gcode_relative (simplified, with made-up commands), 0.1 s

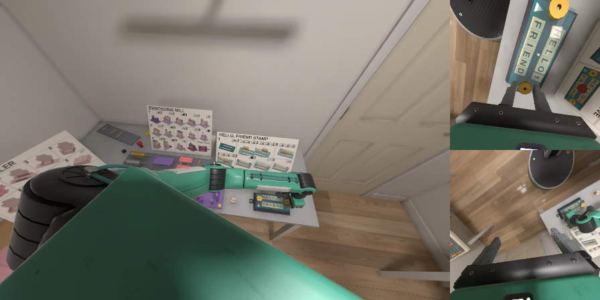R 406 -412 494, 0 0 -100, 0 100 0, 110. L 509 -118 58, -1 0 -100, 86 51 -1, 35. Base. Head 29 52. Camera 121 33 827, 54 30 -78, 48 -88 0

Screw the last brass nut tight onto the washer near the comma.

T2 G91 G1 X-0.5 Y0.3 Z0.2 A-0.1 B0.1 C11.0 S35.3
